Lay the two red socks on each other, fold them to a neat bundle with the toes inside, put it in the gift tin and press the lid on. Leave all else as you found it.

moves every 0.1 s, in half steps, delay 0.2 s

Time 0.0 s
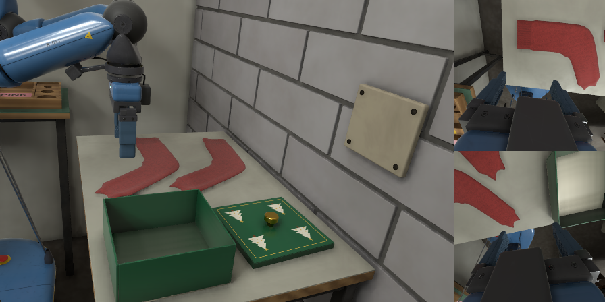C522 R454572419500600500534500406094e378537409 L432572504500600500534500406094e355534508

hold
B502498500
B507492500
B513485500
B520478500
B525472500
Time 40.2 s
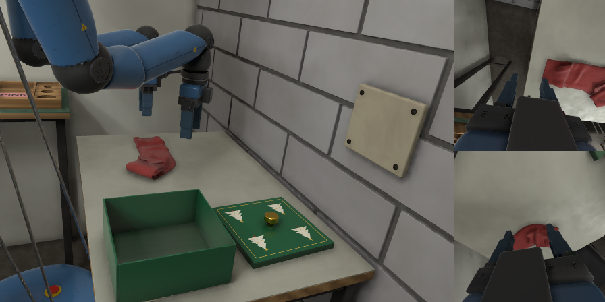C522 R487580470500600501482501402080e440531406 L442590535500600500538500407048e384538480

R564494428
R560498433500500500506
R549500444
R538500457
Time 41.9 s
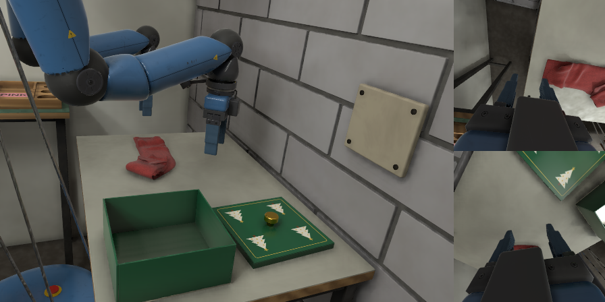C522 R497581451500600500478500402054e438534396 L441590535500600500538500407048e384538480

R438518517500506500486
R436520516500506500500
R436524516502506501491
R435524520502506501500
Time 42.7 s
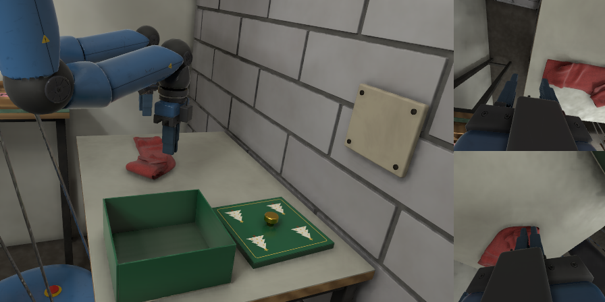C522 R468591459501600499469500405006e426537390 L442590535500600500538500407048e384538480

R451530518502502501500
R466530511500502500500
R480530507500502500503
R490534505502500501503
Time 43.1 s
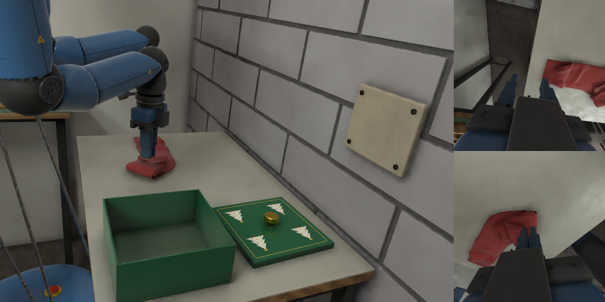C522 R457596462500600500466500406006e425537389 L441590535500600500538500407048e384538480

R495534502502500501503
R502520507500500500503
R504504517500500500497
R507500520
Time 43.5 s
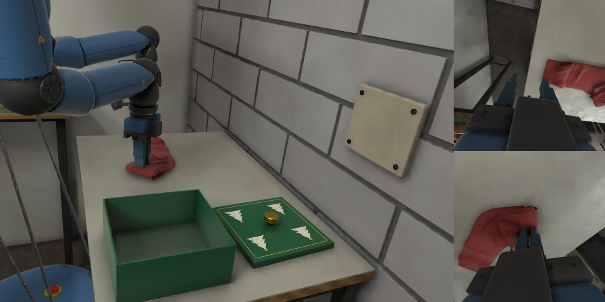C522 R454604464500600500466500406008e425537390 L442590535500600500538500407048e384538480

R509500523
R507498520500500500504
R507494520
R507492520
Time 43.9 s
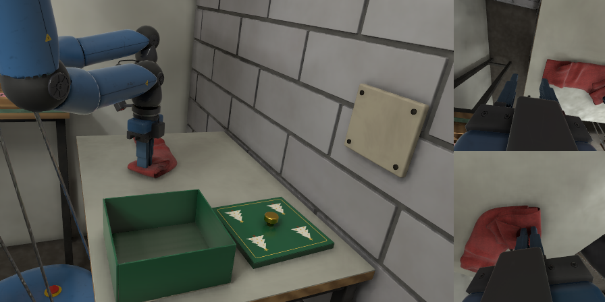C522 R456604468500600500466500406008e426536395 L442590535500600500538500407048e384538480

R506492517
R506494517
R507496520
R507496522
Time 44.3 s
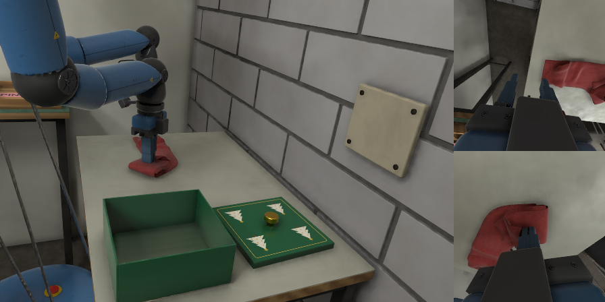C522 R457603472500600500466500406002e428535399 L442590535500600500538500407048e384538480

R507498520
R509500521
R510502523
R508504524
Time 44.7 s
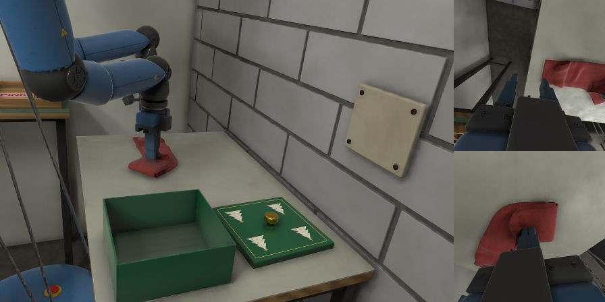C522 R459603477500600500466500406002e430534404 L442590535500600500538500407048e384538480

R507504526
R509502527
R510498525
R509492523
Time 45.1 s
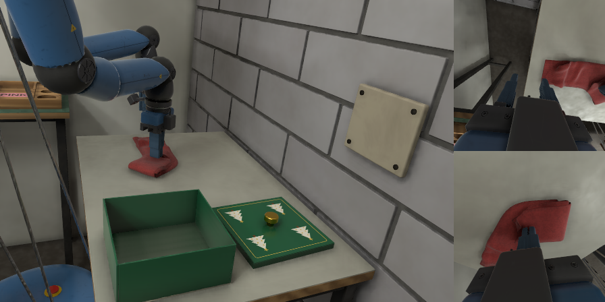C522 R461604482500600500466500406002e432531410 L442590535500600500538500407048e384538480

R506484517
R506468513
R505454510
R502452505
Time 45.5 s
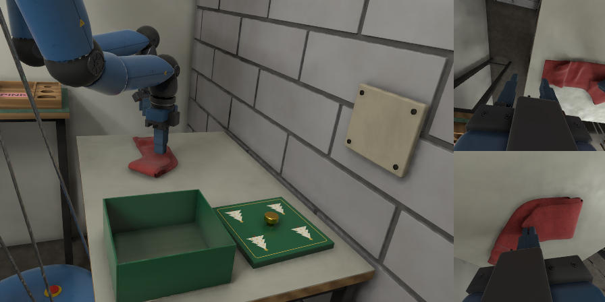C522 R463601487500600500466500406002e434530414 L442590535500600500538500407048e384538480

R500458500
R500474500
R500492500
hold
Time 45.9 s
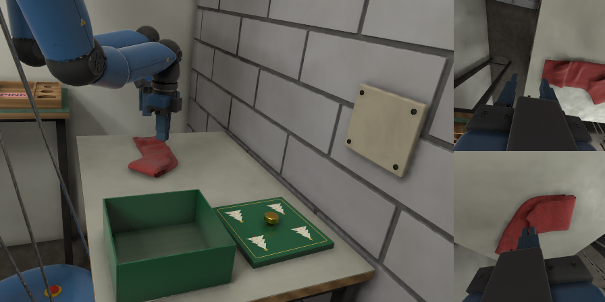C522 R463591488500600500466500406002e434530413 L442590535500600500538500407048e384538480

hold
R508492486500504500505
R515484472500508500507
R521482461500512500500
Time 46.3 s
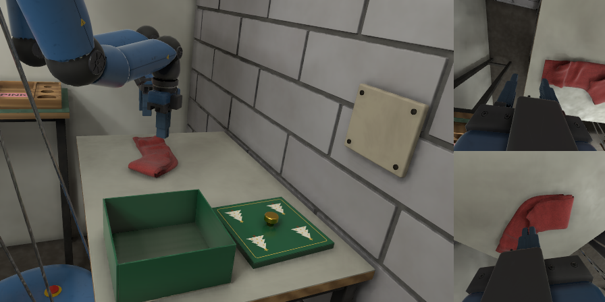C522 R464590487500600500465500406002e434530413 L442590535500600500538500407048e384538480

R525482456500514500512
R527480452500514500500
R528478449500514500506
R530478443500516500500 L502500494
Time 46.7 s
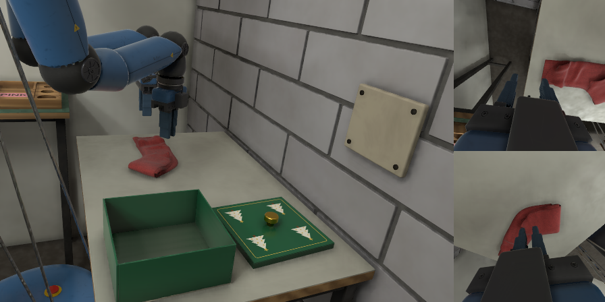C522 R469586477500600500456500410014e433533406 L442590535500600500538500407048e384538480

R533478442498518499505 L505500487
R534480438498518499500 L505500482502498501500
R534482434499518502506 L505502482502498501503
R535484430500520500500 L507504481500498500500
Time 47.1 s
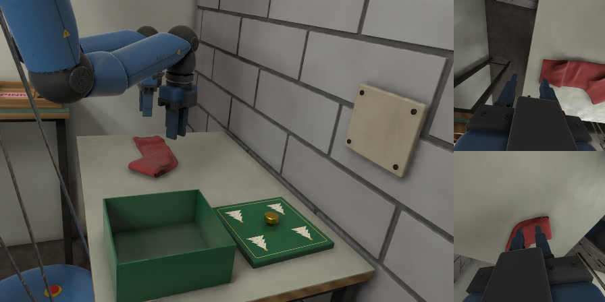C522 R476581464500600500444500417025e433535398 L442591533500600500538500408048e383538480

R536486428498520499505 L508504479
R537490424498520499500 L506506479500498500500
R538490422500520500505 L506508479500498500494
R538492422500520500500 L506510479500498500500
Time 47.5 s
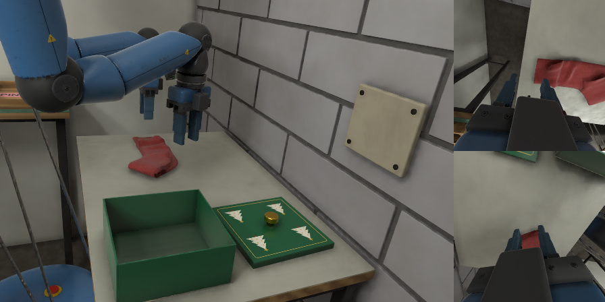C522 R484578448500600500432500426036e431536391 L444592529500600501540501408051e381538478

R538494422498522499505 L508510479500498500493
R538494422498520499500 L507510481500498500500
R537492424498520499504 L506512483500498500500
R537494426498520499500 L506514483498498499500
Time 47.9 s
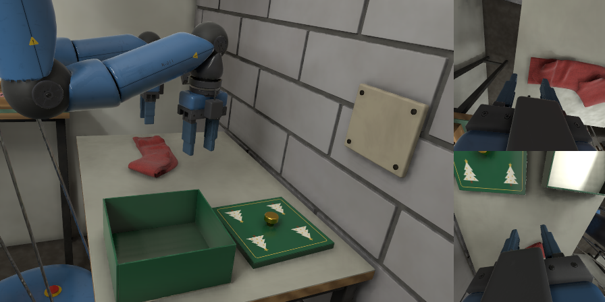C522 R492577431500600501422500438046e430537386 L445594524500600501541501409044e380538478

R536496428498518499503 L506514485498498499500
R535496432498516499500 L505516487498498499500
R534496434498516499503 L505518487496498499500
R531496437500516500500 L505518487496498499503
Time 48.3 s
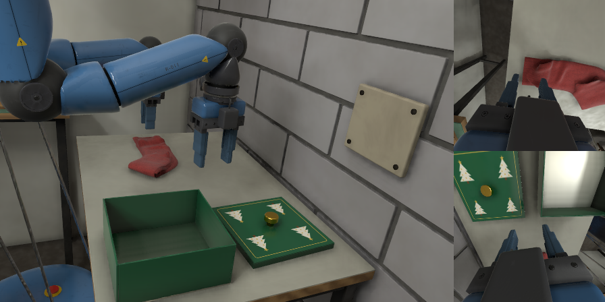C522 R500576415500600500414500450053e430537383 L447597521500600500542500409044e380538478

R527496440500514500500 L504518489497498497500
R525498445498514499500 L503518493497498497500
R521500450498512499504 L502516494
R519500456498510499500 L502514494496500499495
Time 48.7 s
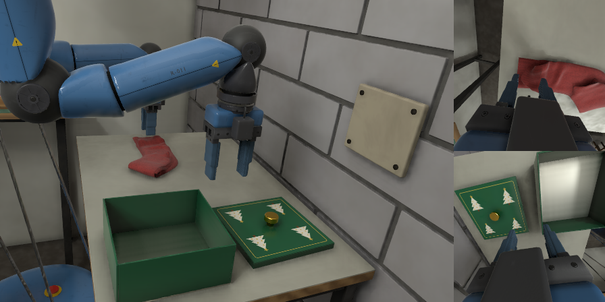C522 R506575403499600500409500459056e432537382 L448601519502600498544497410047e379538477

R516500463498510499500 L501512496
R508500479 L501508498
R502498494
hold
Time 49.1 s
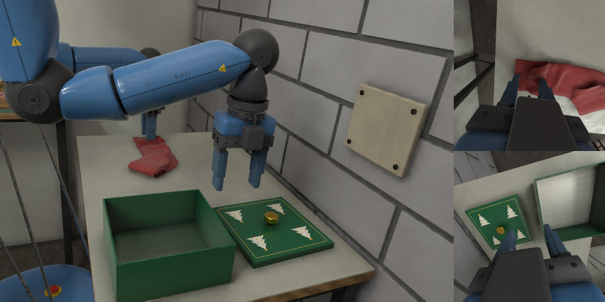C522 R510575394500600500406500466060e434537381 L448604518502600496544495410042e379538478

hold
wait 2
L500504500
L501512498
L501518498
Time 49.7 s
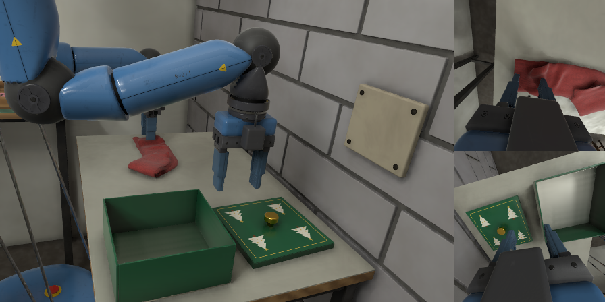C522 R510575394500600499406500466060e434537381 L448604518502600496544495410042e379538478

L500520500
L500518500
L500512500
L498510499
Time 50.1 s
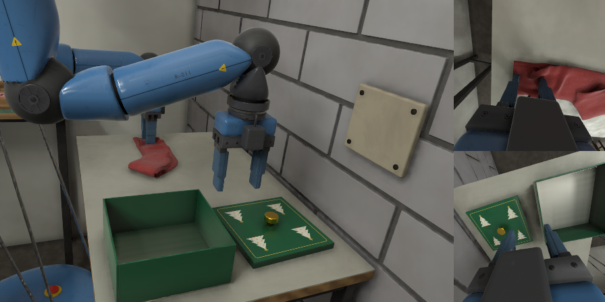C522 R510575394500600499406500466060e434537381 L448608517502600496544495410042e380538478

L498508499
L500506500
hold
hold
